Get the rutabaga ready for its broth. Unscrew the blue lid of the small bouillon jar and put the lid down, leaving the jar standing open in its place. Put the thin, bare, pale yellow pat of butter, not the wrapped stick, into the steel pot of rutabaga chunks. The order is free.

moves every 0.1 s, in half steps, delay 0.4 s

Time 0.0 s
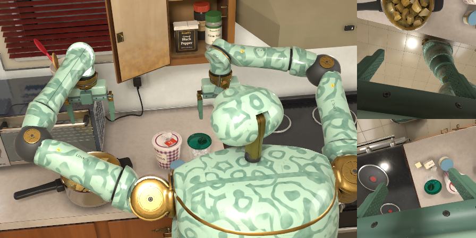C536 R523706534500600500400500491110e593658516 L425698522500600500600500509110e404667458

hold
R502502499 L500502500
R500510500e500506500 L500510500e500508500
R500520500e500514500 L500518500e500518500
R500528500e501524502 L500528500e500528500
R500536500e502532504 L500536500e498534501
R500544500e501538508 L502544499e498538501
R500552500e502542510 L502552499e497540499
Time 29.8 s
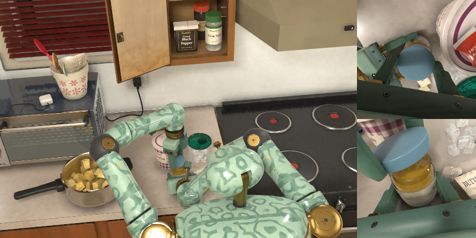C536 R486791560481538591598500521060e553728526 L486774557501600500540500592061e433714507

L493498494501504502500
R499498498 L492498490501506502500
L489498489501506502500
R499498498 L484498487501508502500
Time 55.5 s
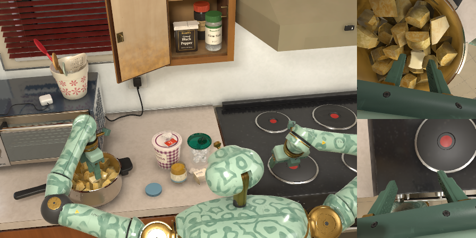C536 R580766542490588546598500521073e655732506 L412770541501600500561500421038e398742475

L508474488515494500500
L507474486516494502509
L508476484515494500500
L510476483515492500511
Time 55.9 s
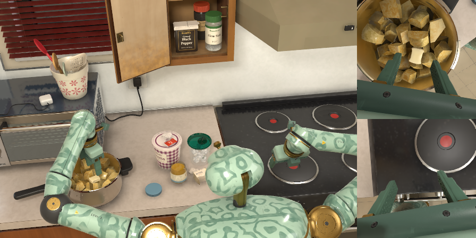C536 R580766542490588546598500521073e655732506 L413764541500600508564506423053e398741473

L512476482514492498500
L514476481514494498510
L516478480513494499500
L517476478513492499511
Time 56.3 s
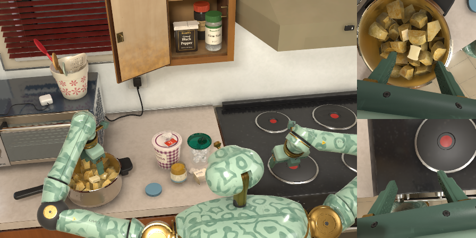C536 R580766542490588546598500521073e655732506 L414758538498598519567515427069e397743468

L516478476514492498500
L515478474514494498506
L514480477512494497500
L513484479508496499500
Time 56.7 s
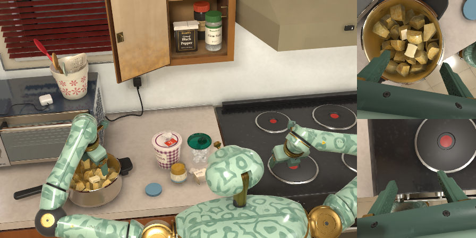C536 R580766542490588546598500521073e655732506 L417754534497595530571523433090e396744464

L509488485504498500500
L505492491504498498500
hold
L501500497500500500500
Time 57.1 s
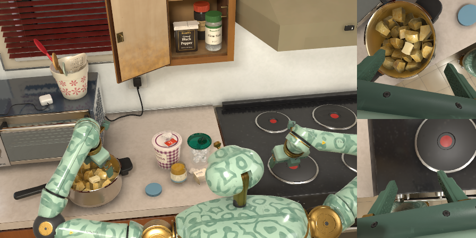C536 R580766542490588546598500521073e655732506 L420749529497592539575528440107e395747460

hold
hold
L500498500
hold
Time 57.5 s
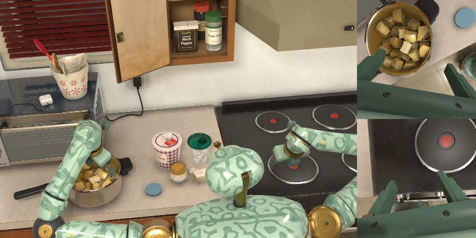C536 R580766542490588546598500521073e655732506 L422747527496591542576530442107e395747459

hold
hold
hold
hold
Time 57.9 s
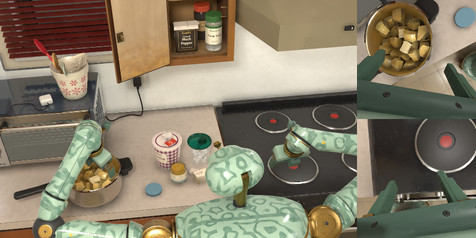C536 R580766542490588546598500521073e655732506 L422748527496591542576530442107e395747459

hold
hold
hold
hold
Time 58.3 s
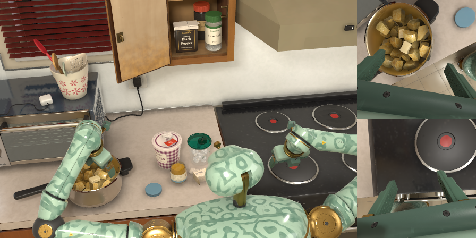C536 R580766542490588546598500521073e655732506 L422748527496591542576530442107e395747459

done
